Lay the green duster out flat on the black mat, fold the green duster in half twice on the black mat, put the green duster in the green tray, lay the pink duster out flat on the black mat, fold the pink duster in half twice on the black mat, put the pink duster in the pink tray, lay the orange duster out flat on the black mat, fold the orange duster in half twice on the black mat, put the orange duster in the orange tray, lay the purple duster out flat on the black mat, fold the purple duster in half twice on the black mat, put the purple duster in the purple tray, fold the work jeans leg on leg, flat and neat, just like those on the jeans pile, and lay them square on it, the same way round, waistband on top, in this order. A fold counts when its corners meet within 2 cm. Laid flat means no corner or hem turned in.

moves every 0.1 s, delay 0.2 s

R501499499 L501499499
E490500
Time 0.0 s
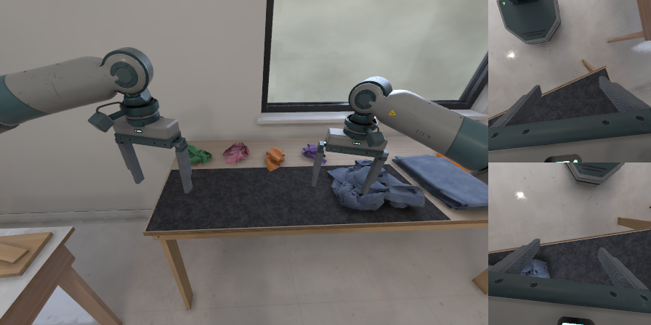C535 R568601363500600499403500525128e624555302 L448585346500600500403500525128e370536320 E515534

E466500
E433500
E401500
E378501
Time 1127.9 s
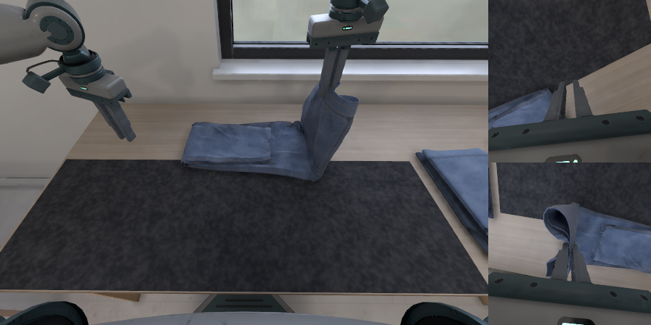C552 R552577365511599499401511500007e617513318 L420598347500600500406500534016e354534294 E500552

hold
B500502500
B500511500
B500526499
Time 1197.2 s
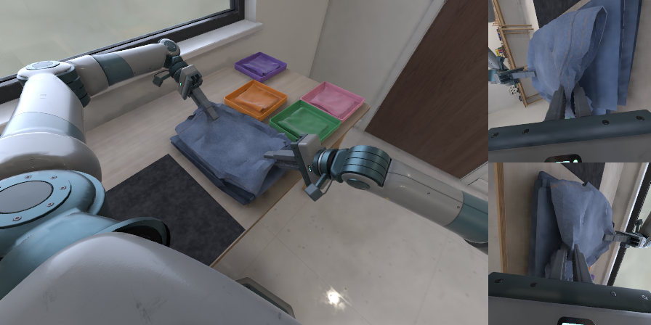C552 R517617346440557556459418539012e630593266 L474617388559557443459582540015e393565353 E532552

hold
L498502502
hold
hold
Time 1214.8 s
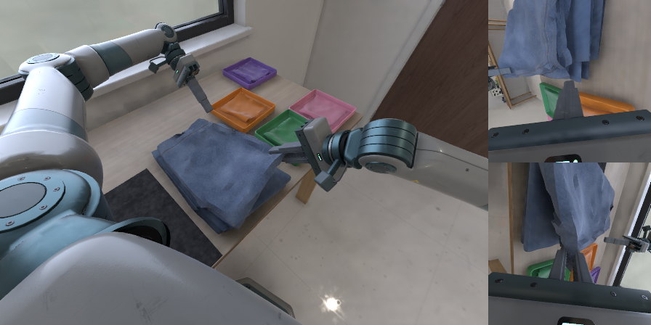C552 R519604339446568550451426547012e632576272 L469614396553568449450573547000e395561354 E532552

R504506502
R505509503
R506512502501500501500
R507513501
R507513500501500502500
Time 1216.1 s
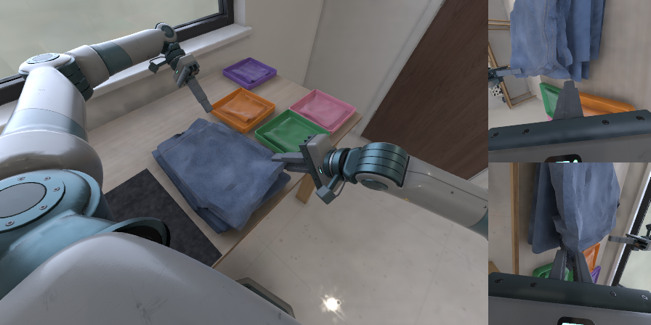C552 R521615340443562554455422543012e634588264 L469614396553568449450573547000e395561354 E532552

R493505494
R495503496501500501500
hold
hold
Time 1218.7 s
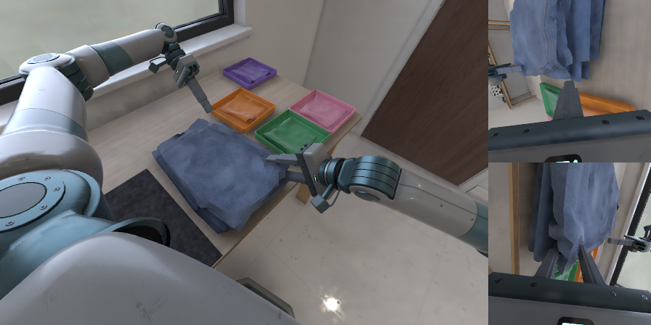C552 R520617340442560555457420541040e634591262 L469614396553568449450573547000e395561354 E532552

R517497495
R517498492
R516499490
R516499489
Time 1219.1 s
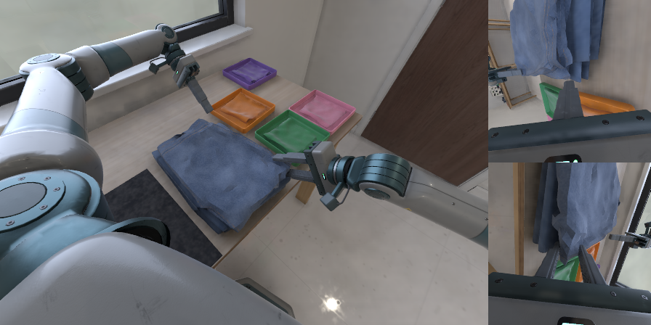C552 R526617340442560555457420542040e638589258 L469614396553568449450573547000e395562354 E532552

R515499487
R515499486499500499500
R514497486498500498500
R513494486496500496500e510480497
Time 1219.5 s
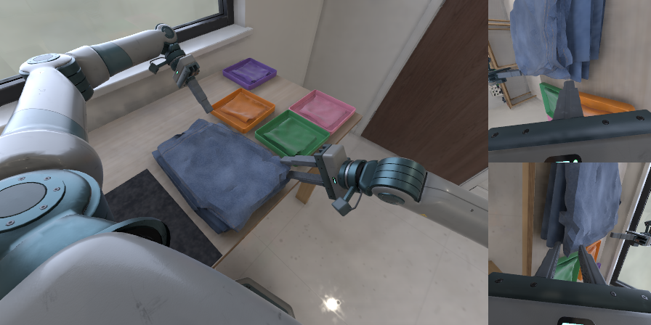C552 R531617337442560555457420542040e642588253 L468614396553568449450573547000e395562354 E532552

R511491488496500495500
R508488490496500495500
R506488491496500496500
R504489493
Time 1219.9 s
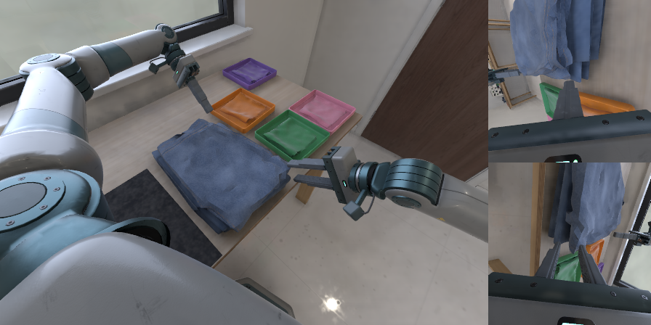C552 R534615333444564553454423544040e644582252 L468614396553568449450573547000e395562354 E532552

R503493495498499498500
R501496497
hold
R500499499500500500500
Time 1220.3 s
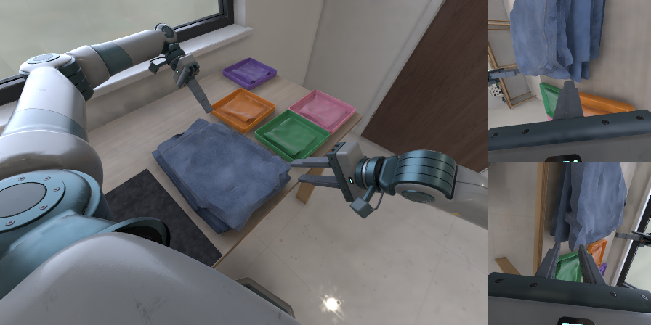C552 R536612331446567551452426546040e645578253 L468614396553568449450573547000e395562354 E532552

hold
hold
L495495500501500500540
L490492500501500500540
L484489500500500500540
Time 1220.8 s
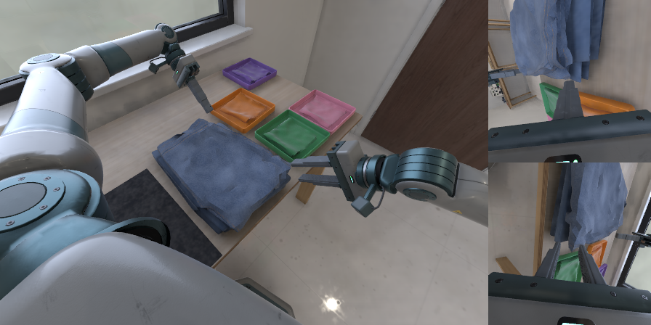C552 R536612331446567551451426547040e645578253 L468614396553568449450573547000e395561354 E532552

L479489498
L476492494499501499500
L475496490499502499500
L475500486498503498500
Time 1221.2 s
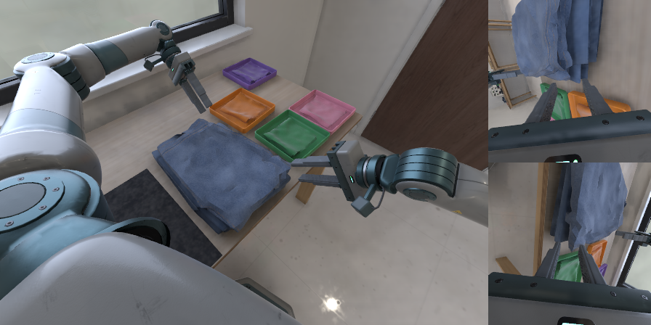C552 R536612331446567551451426547040e645578253 L463611396553568450450573547055e392560353 E532552

L475502484498504498500
L477504482498504498500
L477505479498505498500
L479506477497504497500
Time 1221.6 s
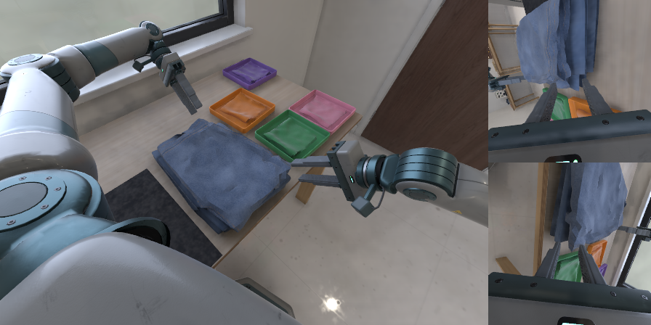C552 R536612331446567551451426547040e645578253 L456612393553566447453575547055e387560349 E532552

L482505476497504497500
L485505474496503497500
L489504473496503497500
L493504476496502497500
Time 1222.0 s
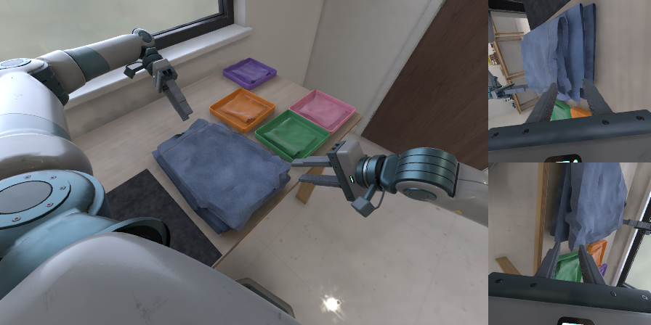C552 R536612331446567551451426547040e645578253 L449614386552563443458578547055e382561345 E532552

L497503481
L499502487
hold
hold
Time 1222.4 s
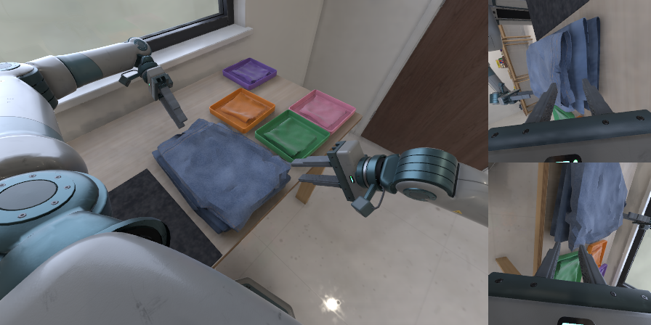C552 R536612332446567551451426547040e645578253 L447616379553559439461581545055e379561342 E532552

L500499498
hold
hold
L495500497501501500490
L489501494
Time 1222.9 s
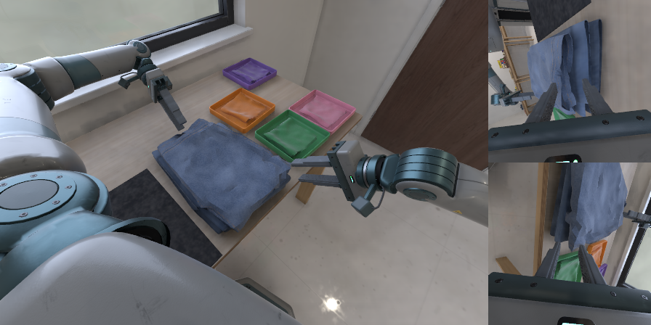C552 R536612332446567551451426547040e645578253 L447616378553559439461581544055e379561342 E532552

L482501489502500501500
R500499498 L478500485502500502500
L477500482
L477500480
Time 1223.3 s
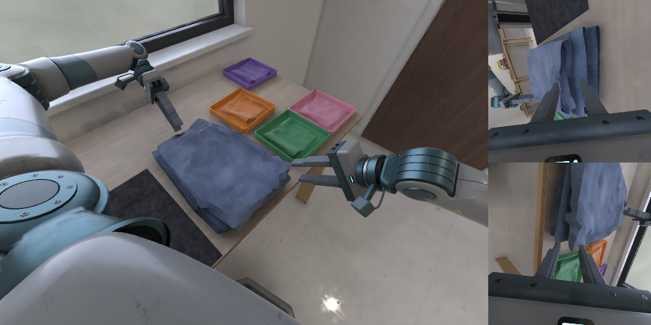C552 R536612331446567551451426547040e645578253 L442616376552560440461580546045e375559339 E532552

L479500477501500501500
L482500475
L490499472
L499499472
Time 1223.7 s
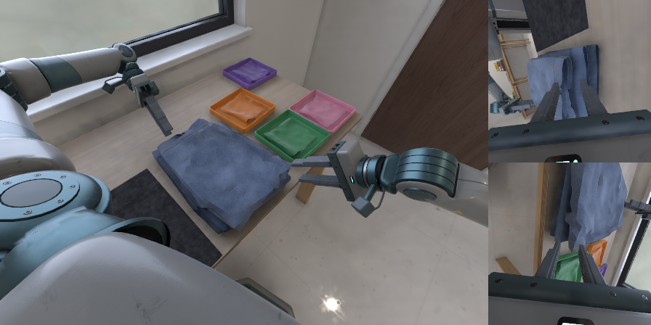C552 R536612331446567551451426547040e645578253 L436617369551562440460579547045e369556333 E532552

L506500477
L508500483
L506499490
L504499494
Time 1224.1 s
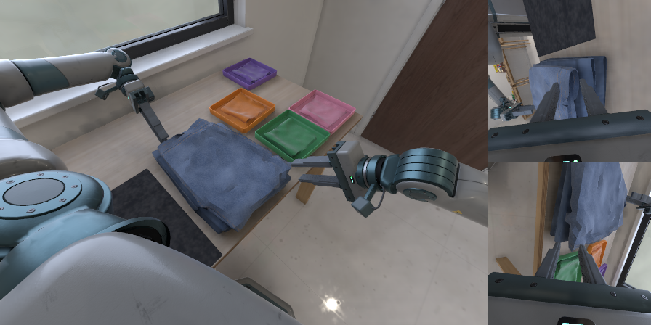C552 R536612332446567551451426546040e645578253 L436617362551562440460579547045e366554328 E532552

hold
hold
hold
hold
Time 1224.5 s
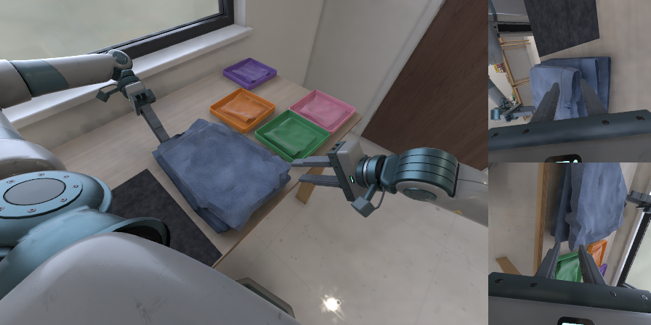C552 R536612332446567551451426547040e645578253 L437617361551562440460579547045e365554328 E532552

L501498497
L502498494
L504498491
L506498489
L507498488
L507498488
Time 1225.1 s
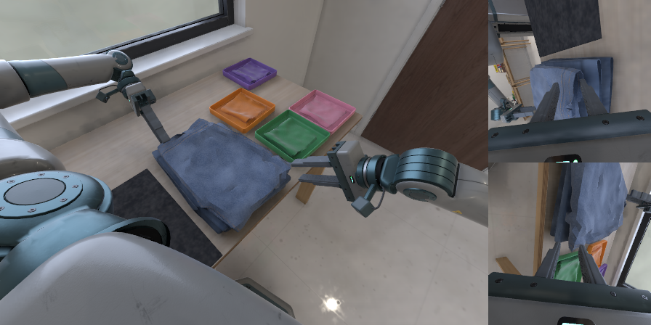C552 R536612331446567551451426547040e645578253 L438617359551562440460579547045e365553327 E532552

L508499489501500501500
L509499489
L510500489502500501500
L510500490502500501500
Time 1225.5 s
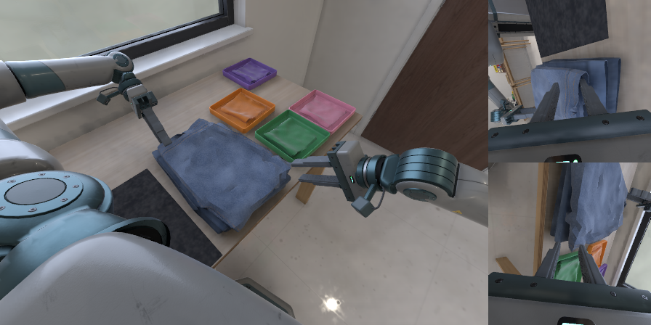C552 R536612332446567551451426547040e645578253 L440617356551562441459578547045e364552326 E532552

L508500491
L506500493501500501500
L504499494
hold
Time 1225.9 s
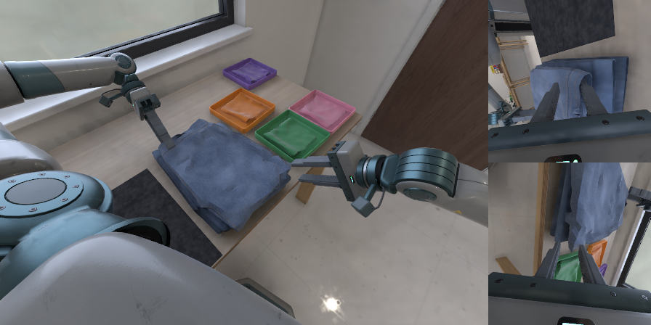C552 R536612332446567551451426547040e645578253 L443617353550564442458577549045e363552325 E532552

hold
hold
hold
L500499499500500500460
L500499499500500500460
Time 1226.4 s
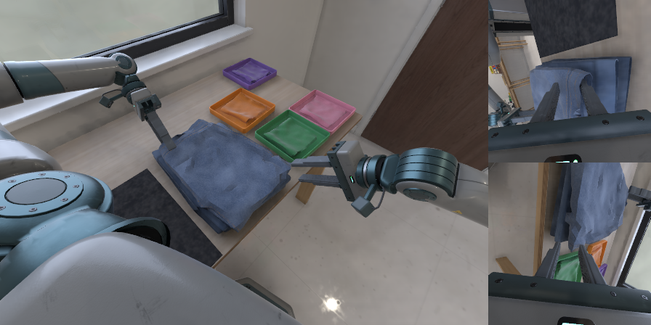C552 R536612332446567551451426547040e645578253 L443617353550564442458577549045e363552325 E532552

L500499499500500500472
hold
hold
hold
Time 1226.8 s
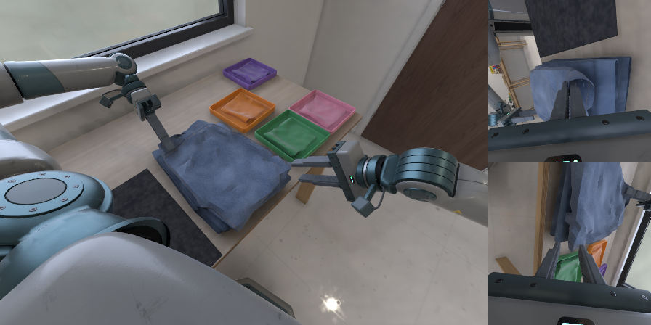C552 R536612332446567551451426547040e645578253 L443617353550564442458577549003e363552325 E532552

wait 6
L499498499499500499500
L497497501498500498500
L494496502497500497500
L492496504496500496500
L491496505495500495500
L491496505494500495500
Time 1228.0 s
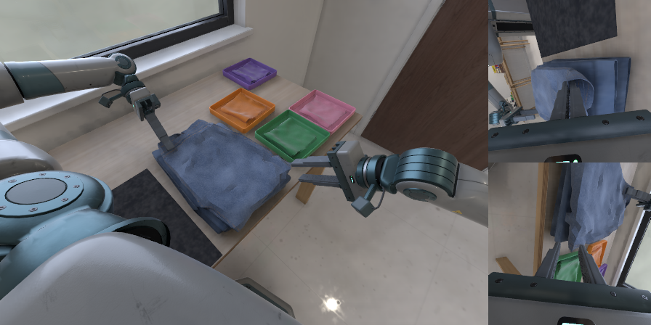C552 R536612332446567551451426547040e645578253 L442617354551562440460579547003e363552325 E532552

L491498504494500495500
L491499503494500495500
L491501503494500495500
L491503503495500495500
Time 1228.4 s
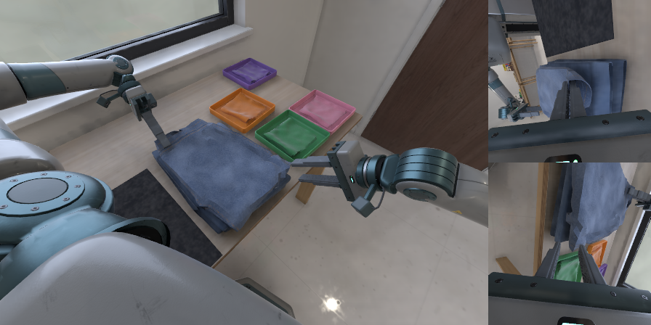C552 R536612332446567551451426547040e645578253 L439616355554555437464583542003e364553326 E532552

L493503502495500496500
L495502501
hold
L498500499
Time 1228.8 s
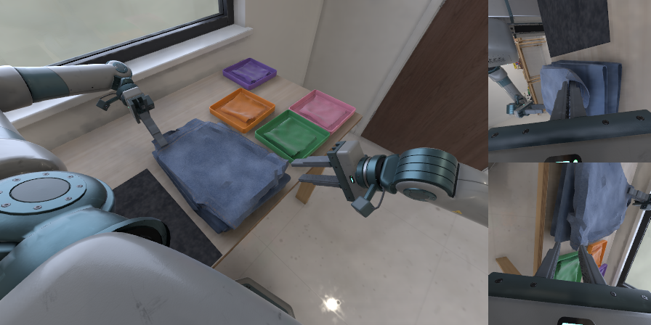C552 R536612332446567551451426547040e645578253 L437617356557548434469588537003e366555328 E532552

hold
hold
hold
hold
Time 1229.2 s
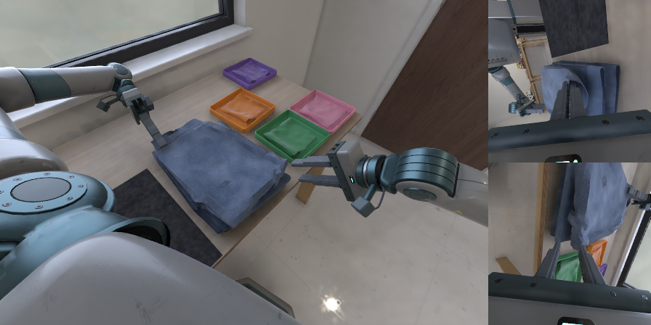C552 R536612332446567551451426547040e645578253 L436618356557547433469588536003e366555328 E532552

L500499499500500500518
hold
hold
hold
hold
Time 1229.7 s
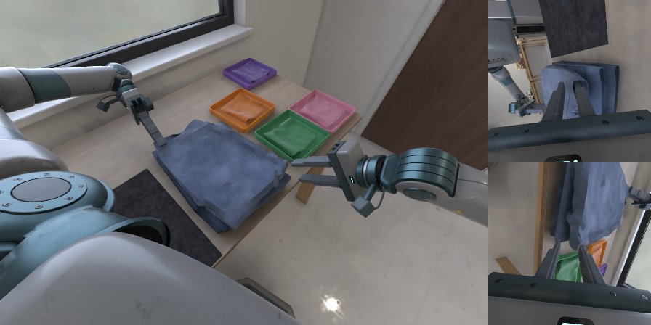C552 R536612332446567551451426547040e645578253 L436618357557547433469588536021e366555328 E532552

hold
L497499503
L493499508
L487499513
L484499517
L482499519
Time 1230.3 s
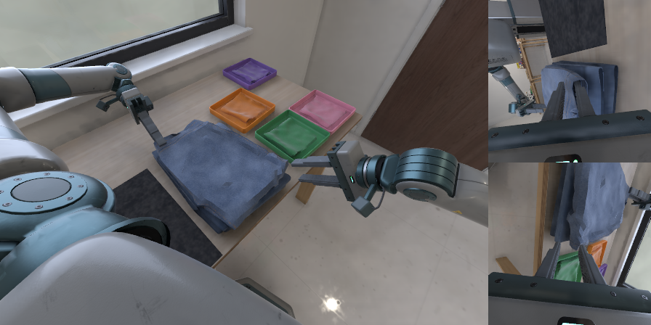C552 R536612332446567551451426547040e645578253 L435618358557547433469588536021e367556329 E532552

L483499520501500501500
L485499521502500502500
L487497522504500503500
L495495522504500504500e511501513
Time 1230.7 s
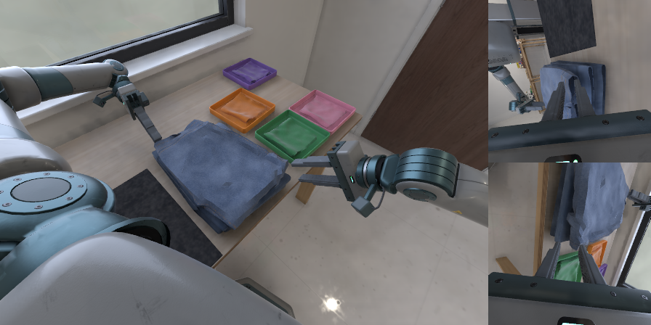C552 R536612331446567551451426547040e645578253 L429618364557548433469588536021e369558332 E532552

L504494522505500504500
L512494521505500504500
L517495521505500504500
L520496520504500504500
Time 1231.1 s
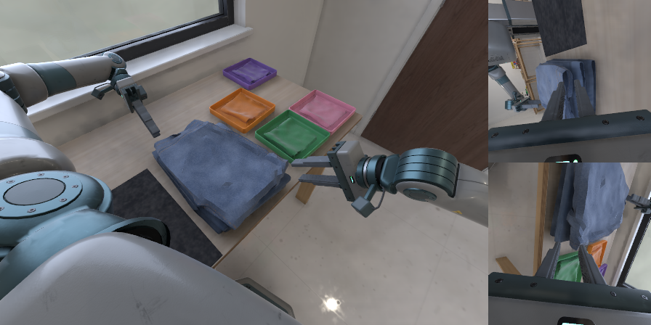C552 R536612331446567551451426547040e645578253 L428617372556553436466585540021e372558336 E532552

L521497519504500503500
L523498517504500503500
L523499514504500503500
L520499510504500503500
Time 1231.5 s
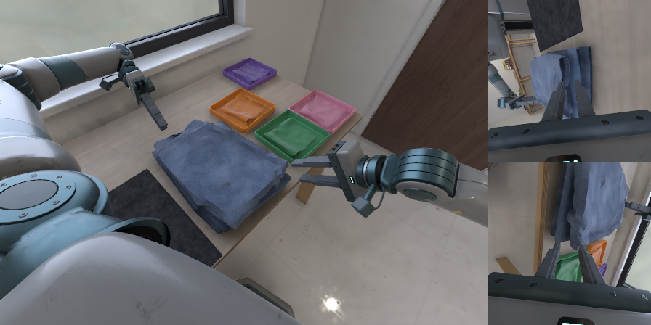C552 R536612331446567551451426547040e645578253 L433616378553558438462582544021e376560340 E532552

L516499506
L510499503
hold
hold
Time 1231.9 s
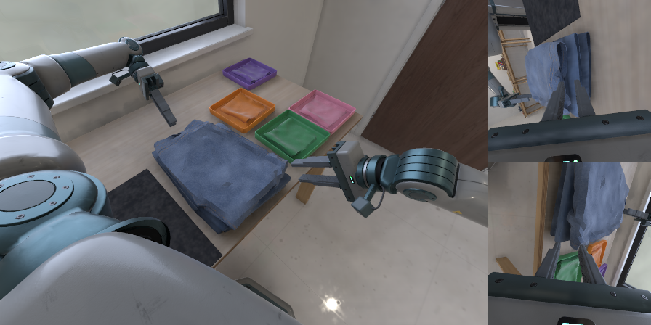C552 R536612331446567551451426547040e645578253 L439616382551561440460579546021e379560343 E532552

hold
hold
L505498501499500499540
L509498504497500497500
L515497508494500495500
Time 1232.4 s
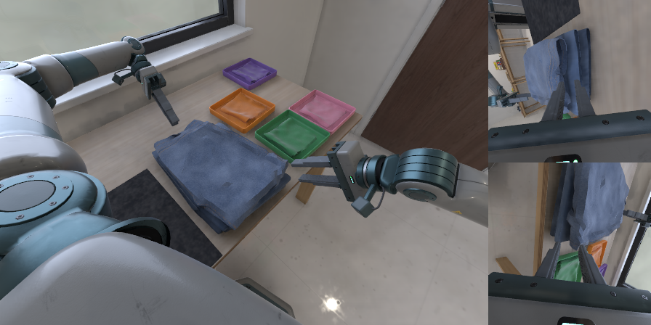C552 R536612331446567551451426547040e645578253 L440616382552561440460579547021e380560343 E532552

L519496511493500494500
L522496511493500494500
L522498510493500494500
L522498508493500494500
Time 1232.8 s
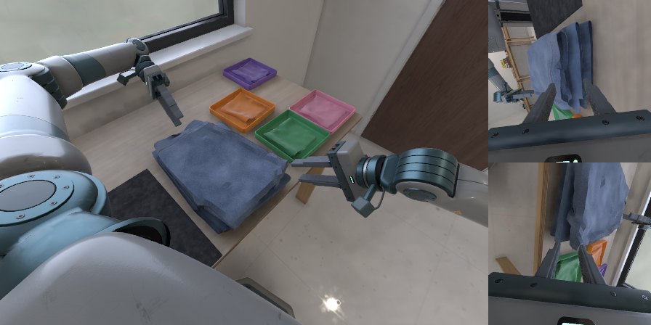C552 R536612331446567551451426547040e645578253 L445616385554555437464584542061e386564348 E532552

L521498506494500495500e526509517
L519498505495500496500
L514498503497500497500
L509498502
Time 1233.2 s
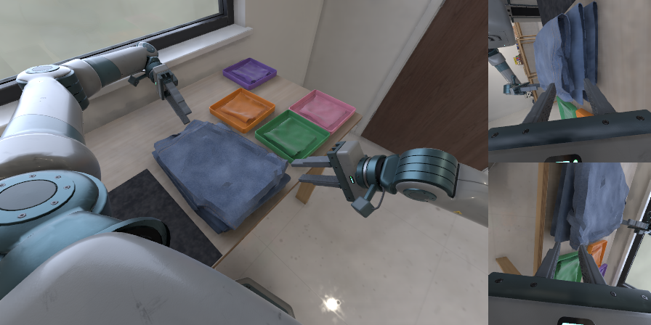C552 R536612331446567551451426547040e645578253 L451615388558547433470588535061e393566353 E532552

hold
hold
hold
hold
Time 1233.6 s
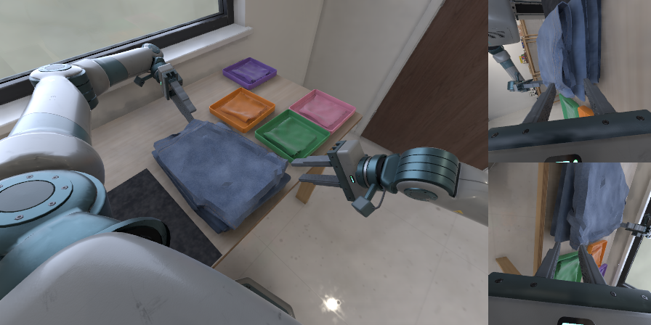C552 R536612331446567551451426547040e645578253 L454615390559544432472590534061e396567354 E532552

L501499495501500501500
L501500491503500503500
L502501486505500504500
L504502483506500505500
L506502483507500505500
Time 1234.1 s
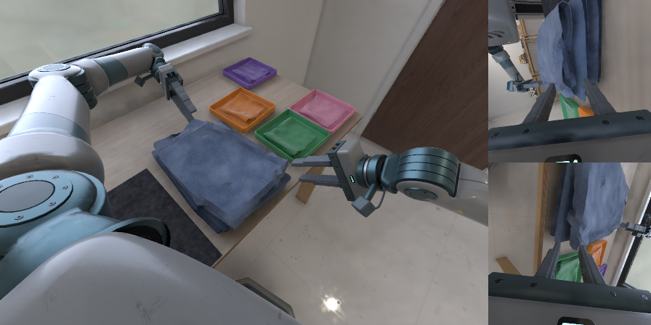C552 R536612331446567551451426547040e645578253 L454615388558546433470589535061e393566352 E532552

L508501483506500505500
L510500483506500505500
L511500483505500504500
L512500483504499503500
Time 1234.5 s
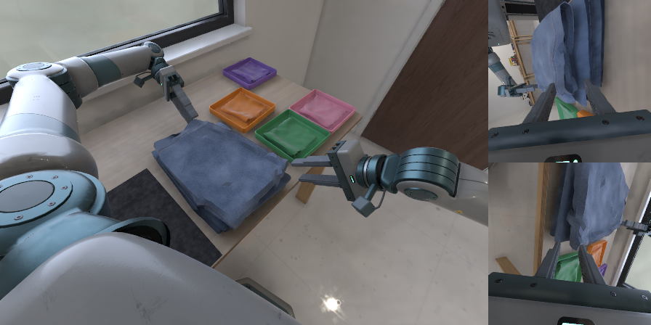C552 R536612331446567551451426546040e645578253 L456616383555554436465584541061e387563349 E532552

L512500483503500502500
L514500480
L513500481
L511500485
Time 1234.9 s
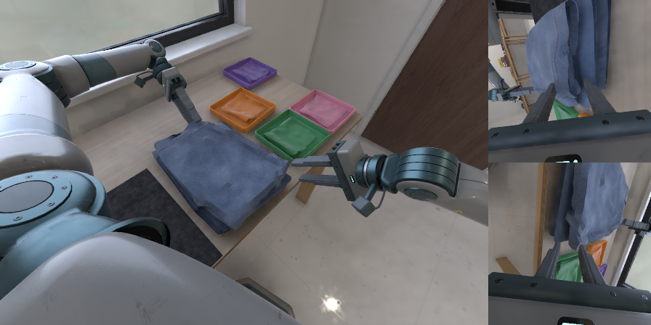C552 R536612331446567551451426547040e645578253 L460616379553559439462581545061e384562346 E532552

L508501489
L506500493
hold
hold
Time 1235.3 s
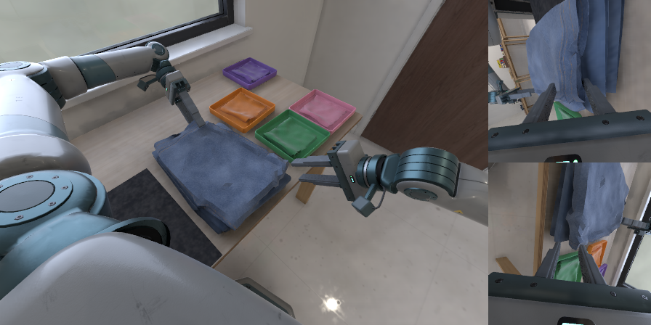C552 R536612331446567551451426547040e645578253 L463616375553559439462581545061e383562345 E532552

hold
hold
hold
L501500497500500500460
L501500497500500500460
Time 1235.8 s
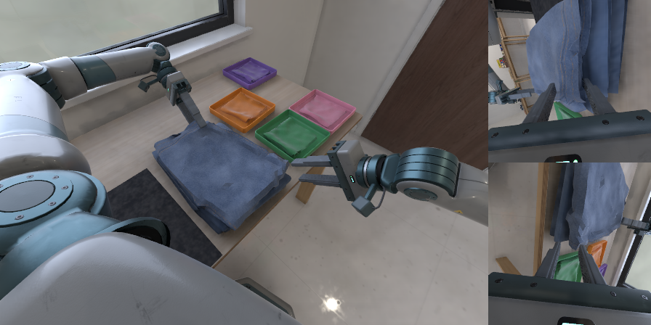C552 R536612331446567551451426547040e645578253 L463616375553559439462581545061e382562345 E532552

L501499498500500500490
L500498499500500500490
L500498499500500500490
L500498499500500500492
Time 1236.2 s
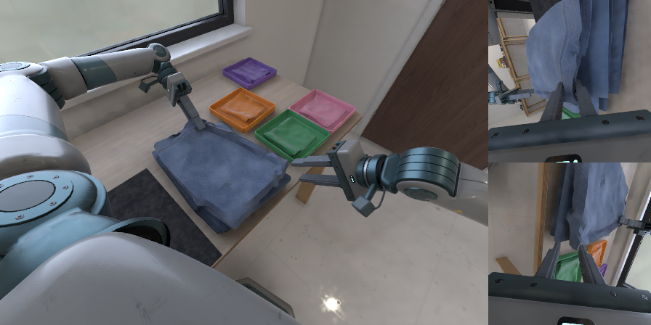C552 R536612331446567551451426547040e645578253 L464617374553559439462581545028e382562345 E532552

L500498499500500500490
L500499499500500500494
L500499499500500500493
L500499499500500500494
